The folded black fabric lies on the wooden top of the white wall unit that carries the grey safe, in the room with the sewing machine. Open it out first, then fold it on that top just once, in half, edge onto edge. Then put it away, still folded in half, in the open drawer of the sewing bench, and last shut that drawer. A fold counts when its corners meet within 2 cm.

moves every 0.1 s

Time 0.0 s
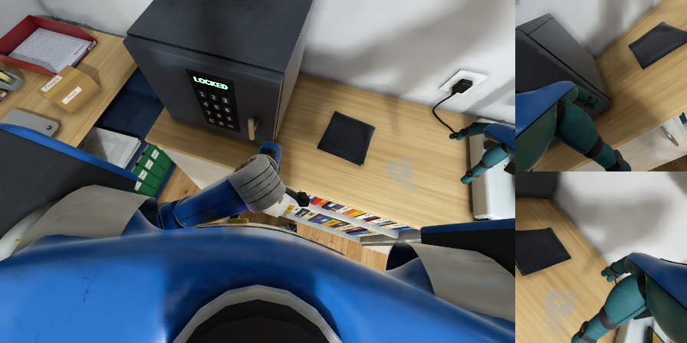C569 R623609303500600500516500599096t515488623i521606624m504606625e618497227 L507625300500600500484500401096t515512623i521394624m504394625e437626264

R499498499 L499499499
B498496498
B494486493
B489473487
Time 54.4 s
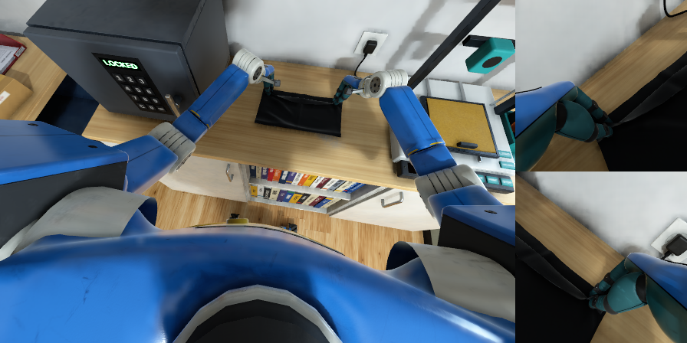C569 R575654384479598500503500600000t515540625i522551626m504550625e598600277 L510653395516599497473501404000t514460625i521449626m504451625e446607305

Rt500497499i499505500m500508500 Lt501503499i500495500m500492500
Rt500493499i500510500m500511500 Lt501507499i499490500m500489500
Rt500494499i500512500 Lt502507499m500491500
Rt500495500i500511500 Li500490499
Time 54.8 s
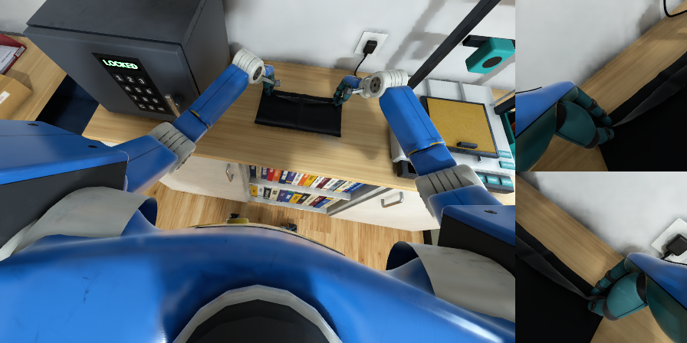C569 R575654384479598500503500600009t515534624i521558626m504560625e598600277 L510653395516599497473501404009t515466624i521443626m504441625e446607305

Ri500504499 Lt500502500i500495499
Li500499500
Ri500498499
Ri500499500
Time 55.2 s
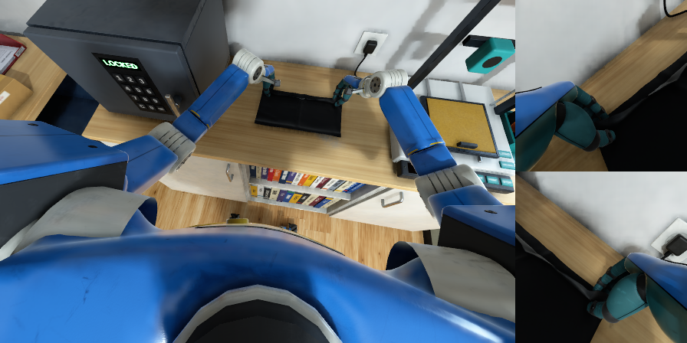C569 R575654384479598500503500600014t515532624i521562625m504561625e598600277 L510653395516599497473501404014t515468624i521438626m504439625e446607305

L500498500
R499498501 L500498501
R500498503 L500498502
R500498504 L500498504
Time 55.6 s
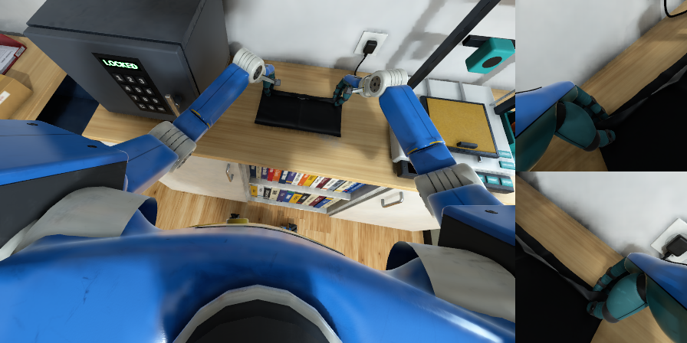C569 R575653385479598500503500600014t515532624i521561625m504561625e598599278 L510653395516599497473501404014t515468624i521439626m504439625e446606306

R501498505 L500498506
R501496508 L500497509
R502494510 L500495510
R502492510500500499500 L500492510
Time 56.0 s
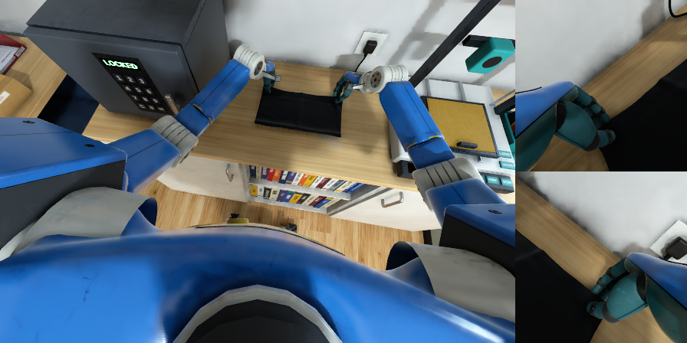C569 R576653388479598500503500600014t515532624i521561625m504561625e597598281 L511653399516599497473501404014t515468624i521439626m504439625e448604309

R501489507500500498500 L500489508501500501500
R498483501501499497500 L500483501502501502500
R495480491502499495500 L499481491502501503500
R492483477502499494500 L498483477503502504500
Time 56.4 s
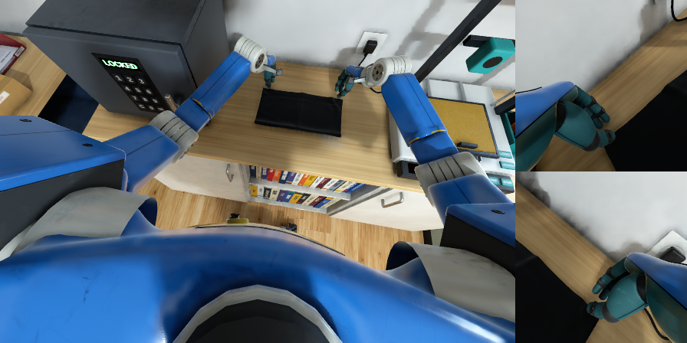C569 R576647389483599501502499600014t515532624i521561625m504561625e598596281 L511647400513599498473502404014t515468624i521439626m504439625e448603309

R489489465503499493500 L497489466504502505500
R487494458503499493500 L495495459504502505500
R485498454502499493500 L494498457503502504500
R486502455502499493500e511510467 L494502457503502504500
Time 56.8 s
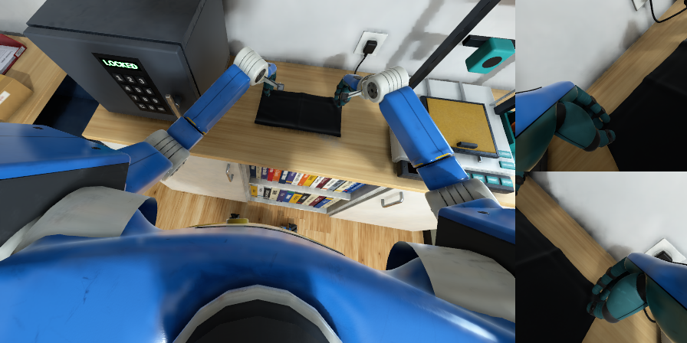C569 R572645374493600505501495600014t515532624i521561625m504561625e604602268 L509645386507600503470505405014t515468624i521439626m504439625e441611301

R488505459502499493500 L494506460503503504500
R491506468501499495500 L494507468502502503500
R493506477 L495506477501501502500
R497504488500500499500 L498503489
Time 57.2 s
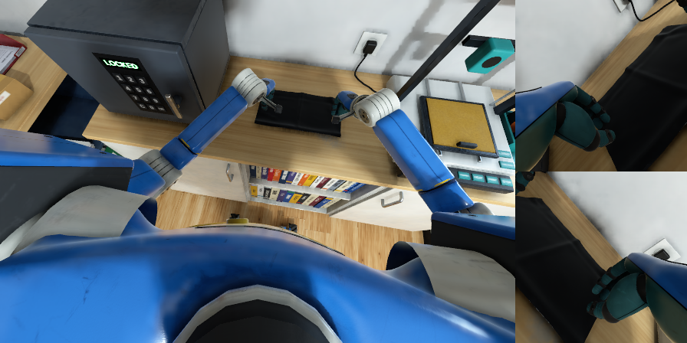C569 R569647361500600507499493600014t515532624i521561625m504561625e607605258 L507647373503600507467507406014t515468624i521439626m504439625e436616292

R499501496
L500499500
hold
hold
